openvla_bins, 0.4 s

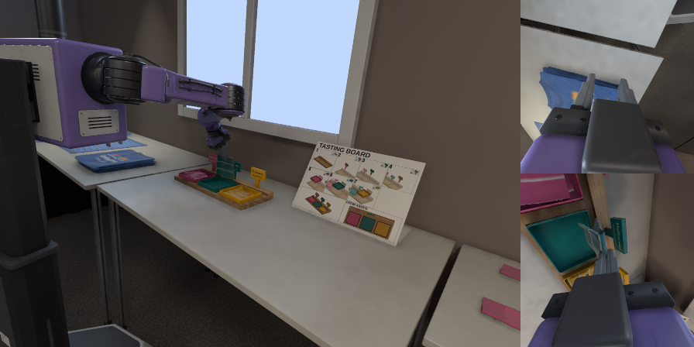R -157 -77 1315, 26 76 60, 62 -61 50, 3. L -676 -143 1336, 2 92 39, -67 30 -68, 44. Base. Camera 473, 8 -95 -29

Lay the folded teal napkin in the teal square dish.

130 135 135 130 142 130 6 128 128 128 128 128 128 118 128 128 128
